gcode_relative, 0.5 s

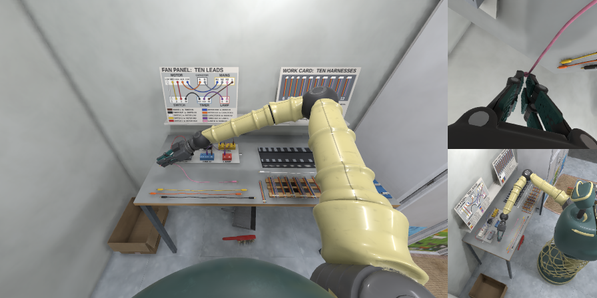R 727 97 113, 12 87 -47, -99 5 -15, 8. Base. Head -18 40. Camera 131 -27 639, 73 -24 -64, -31 -95 0

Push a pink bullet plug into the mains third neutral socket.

G91 G1 X34.0 Y-118.6 Z21.1 A-24.9 B-9.0 C19.6 S0.2
